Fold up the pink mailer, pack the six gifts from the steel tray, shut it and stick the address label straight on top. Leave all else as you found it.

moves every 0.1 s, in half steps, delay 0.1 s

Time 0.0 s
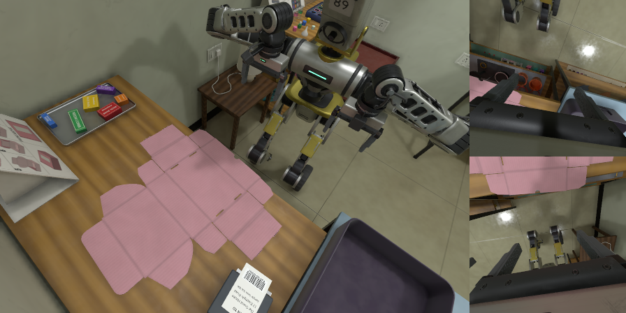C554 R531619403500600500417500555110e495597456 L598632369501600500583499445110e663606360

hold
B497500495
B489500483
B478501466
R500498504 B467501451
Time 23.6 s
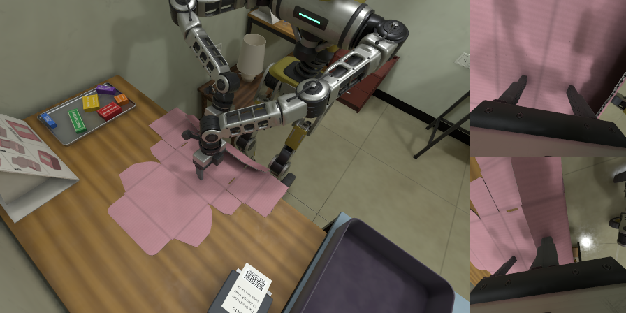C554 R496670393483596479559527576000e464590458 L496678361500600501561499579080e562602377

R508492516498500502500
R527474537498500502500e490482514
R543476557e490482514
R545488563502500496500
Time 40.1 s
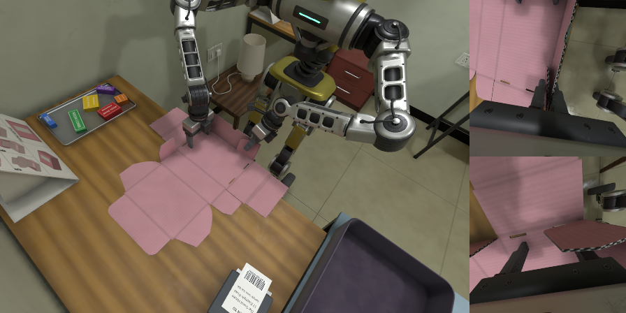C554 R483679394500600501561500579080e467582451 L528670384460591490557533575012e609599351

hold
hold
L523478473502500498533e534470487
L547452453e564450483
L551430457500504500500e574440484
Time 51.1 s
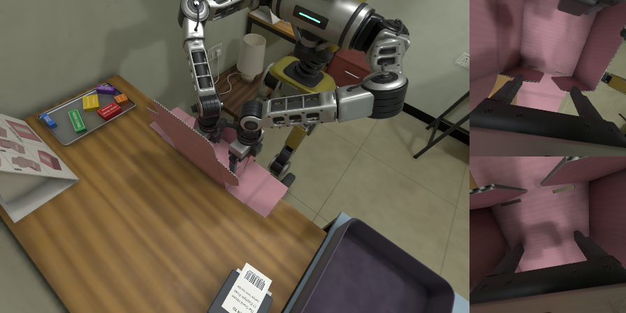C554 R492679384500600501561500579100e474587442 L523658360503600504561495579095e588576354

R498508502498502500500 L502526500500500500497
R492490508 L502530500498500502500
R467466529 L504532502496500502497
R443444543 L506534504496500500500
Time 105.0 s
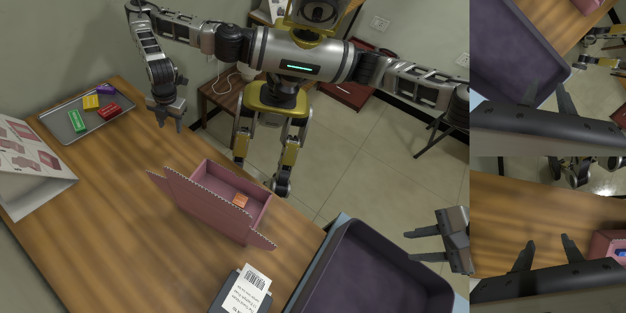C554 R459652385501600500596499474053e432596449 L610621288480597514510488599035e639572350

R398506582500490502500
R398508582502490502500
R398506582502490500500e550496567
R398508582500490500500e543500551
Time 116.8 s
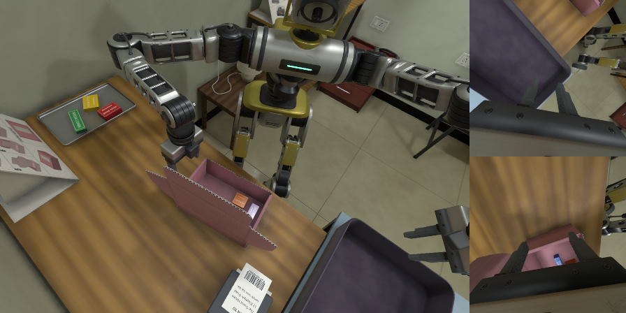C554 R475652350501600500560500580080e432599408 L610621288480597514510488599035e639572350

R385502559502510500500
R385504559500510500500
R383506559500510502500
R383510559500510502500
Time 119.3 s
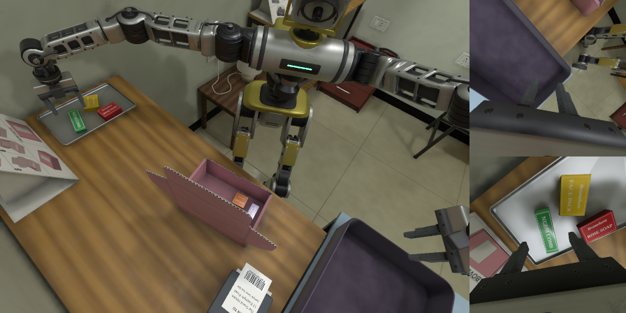C554 R367663404500600500582500558080e430597437 L610621288480597514510488599035e639572350

hold
R502528498500500500468
R502554498
R500558500
R500546500
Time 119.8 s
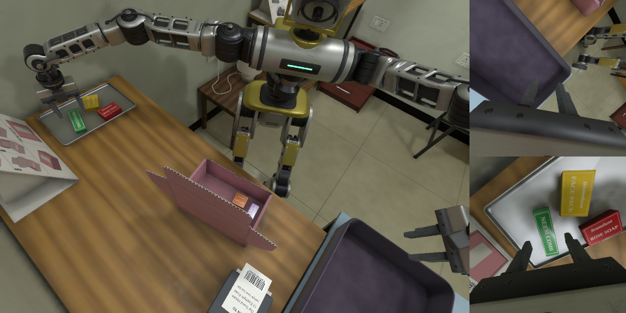C554 R367669404500600500582500558050e430598436 L610621288480597514510488599035e639572350

R500538500
R500530498
R500518500
hold
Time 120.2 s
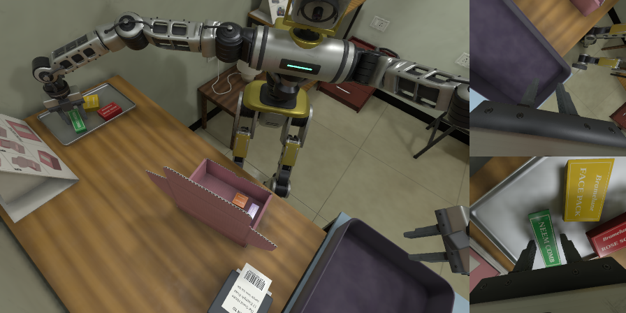C554 R367677404500600500582500558048e429600432 L610621288480597514510488599035e639572350

hold
hold
R498500500500498500480
hold
R500500500
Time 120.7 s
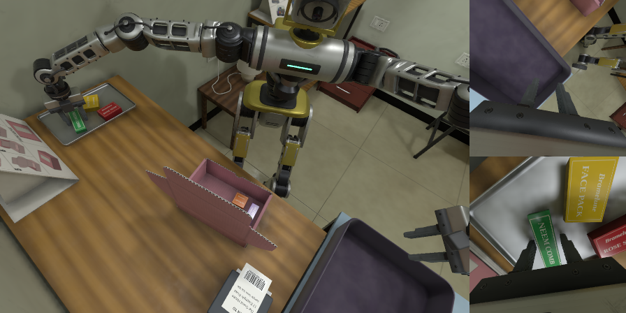C554 R367678404500600500581500558046e429600432 L610621288480597514510488599035e639572350

hold
hold
R500500500500502500493
hold
R500500500500500500504
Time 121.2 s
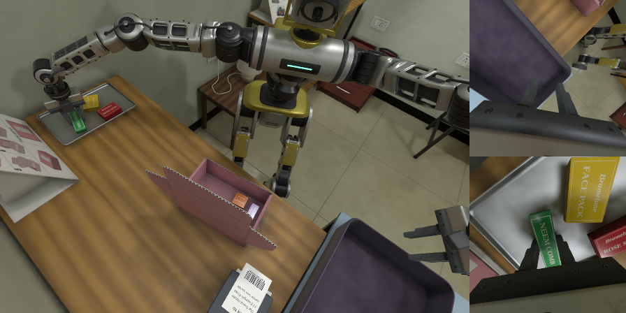C554 R367678404500600500581500558034e429600432 L610621288480597514510488599035e639572350

hold
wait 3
R502450500
R510404498
R538402487500496498500
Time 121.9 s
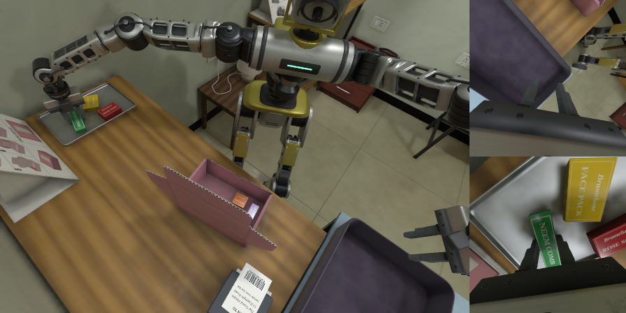C554 R367675403500600501581500558034e429599434 L610621288480597514510488599035e639572350

R569432470500492498500
R593458458502490500500e513494564
R609472452500490500500e513500552
R615482445500490498500
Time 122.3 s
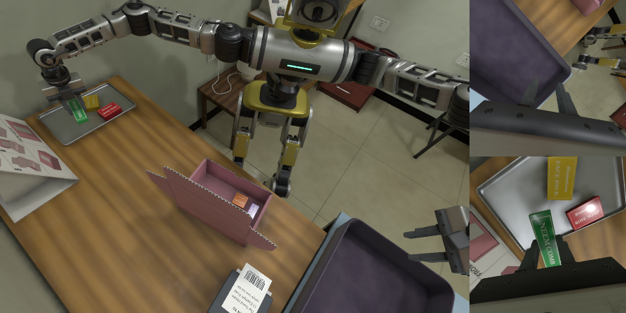C554 R380659398500600501578500562034e432596447 L610621288480597514510488599035e639572350

R615486445500490498500
R617488447500488498500
R617486447500488498500
R617486449500488498500
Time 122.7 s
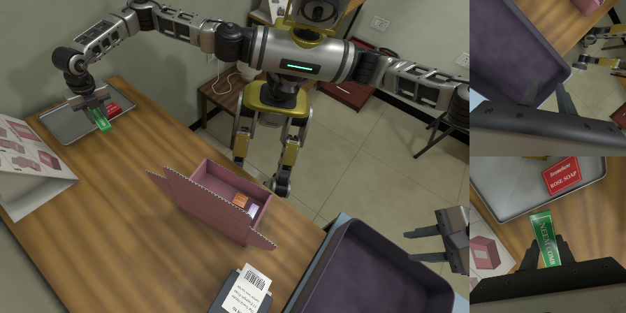C554 R404655387499600500573500568034e433595453 L610621288480597514510488599035e639572350

R617490449500490498500e491506476
R615492447500490498500e489510464
R615494447500488498500
R617498445502488498500
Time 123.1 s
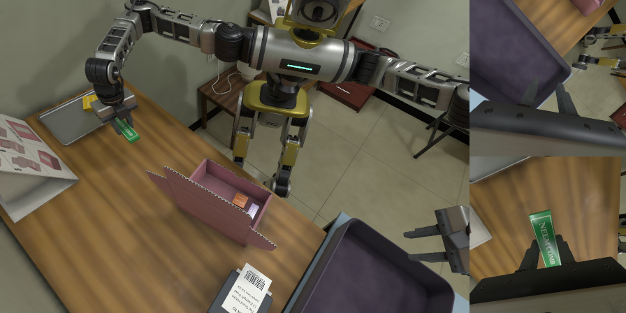C554 R428652376499600500568501573034e432596448 L610621288480597514510488599035e639572350

R615500445502488498500
R613502445500488498500
R613502447500488498500
R613502447500490498500
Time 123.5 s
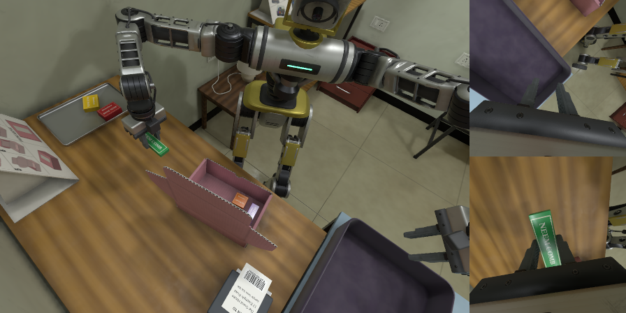C554 R452652365499600501561500579034e429597433 L610621288480597514510488599035e639572350

R613502445500490500500e510506390
R613502445498488500500e521500383
R613500445498488500500
R613500449500490498500
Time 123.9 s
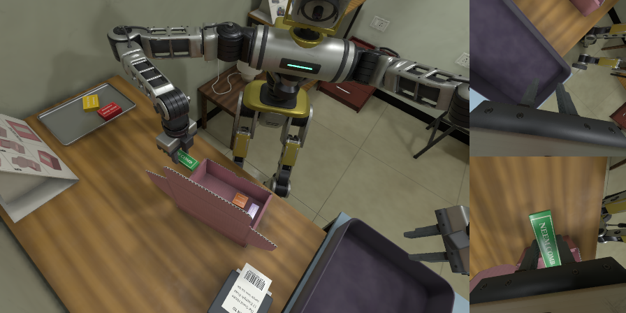C554 R477652353499600501554500584034e432599409 L610621288480597514510488599035e639572350

R611502452500490498500
R591512460500490498500
R565520469
R534516483498496500500
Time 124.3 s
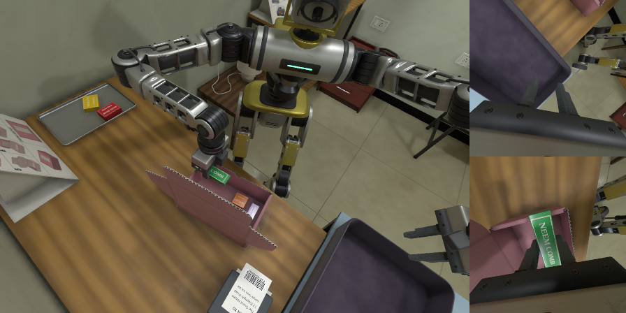C554 R499653343500600501548499588034e442601387 L610621288480597514510488599035e639572350

R512506494498498500500
hold
hold
hold
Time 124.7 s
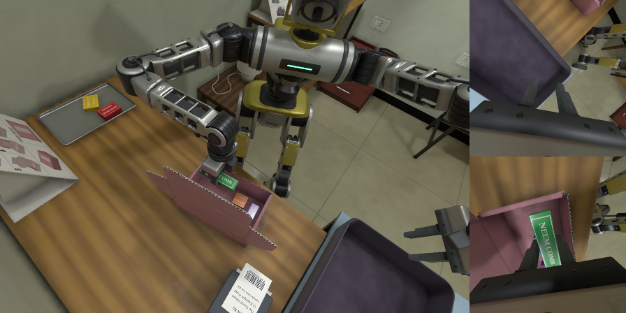C554 R504656341500600500547500588034e445602383 L610621288480597514510488599035e639572350

hold
hold
R498500502
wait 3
R500530500
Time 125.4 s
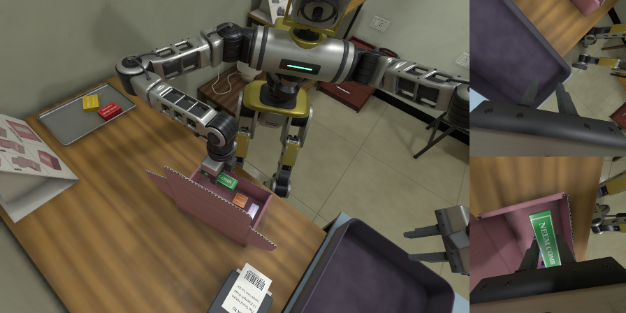C554 R503656341500600501547500588034e445602383 L610621288480597514510488599035e639572350

R502560500
R500574500
R500568498
R500556500
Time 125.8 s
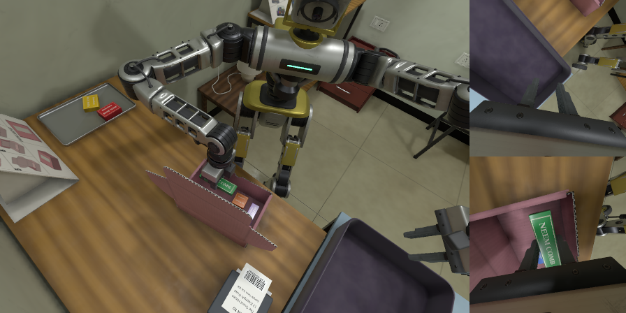C554 R504666341500600501547499589034e445606383 L610621288480597514510488599035e639572350

R500544500
R500534500
R500528500
R500516500
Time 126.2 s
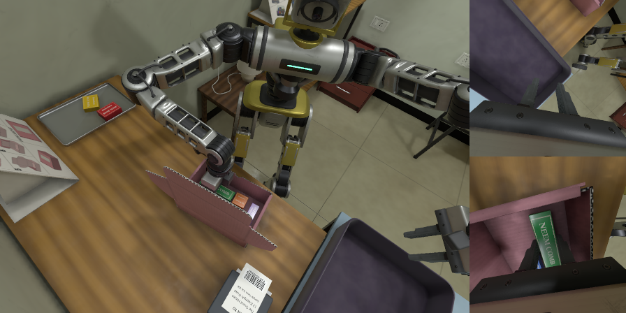C554 R504676341500600501547499588034e446610383 L610621288480597514510488599035e639572350

hold
hold
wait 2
R500500500500500500514
R500500500500500500511
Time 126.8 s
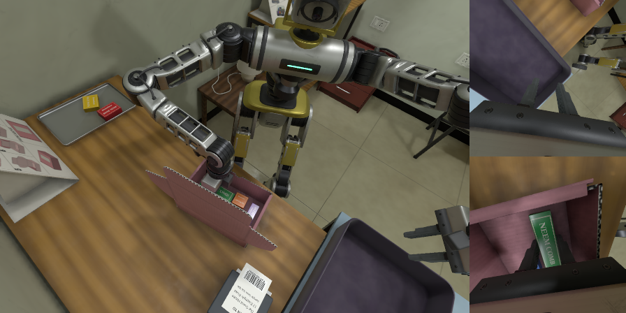C554 R504678341500600501547500589034e446611383 L610621288480597514510488599035e639572350

hold
hold
R500472500e498482498
R500422500e494460498
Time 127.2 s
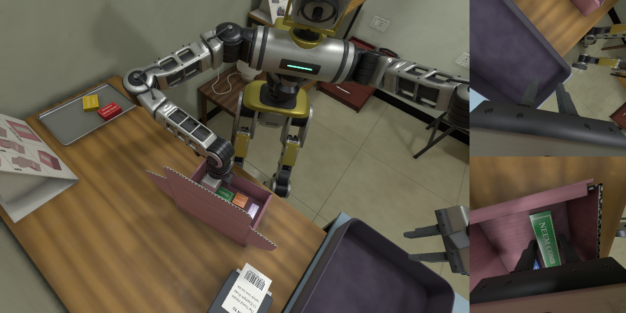C554 R504678341500600501547499589045e446611383 L610621288480597514510488599035e639572350

R496386502
R492380506500502500500
R467406523502506500500
R431450546502510500500
